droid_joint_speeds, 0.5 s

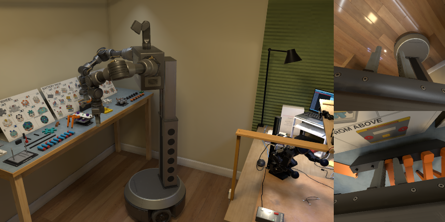R joints 88 48 -125 75 -54 7 -19, 534 -477 76, 0 0 -100, -65 -76 0, 17. L joints 106 52 -123 116 -68 0 -39, 447 371 200, 0 0 -100, -17 -98 0, 34. Torso joints 884. Base. Camera 445 2007 900, -25 -90 -36, -96 26 0

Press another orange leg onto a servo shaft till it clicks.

[0.38, 0.08, 0.11, 0.34, -0.39, 0.01, 0.26, 1.00, 0.00, 0.00, 0.00, -0.01, 0.00, 0.00, -0.01, 0.69, 0.001, 0.000, 0.000, 0.000]
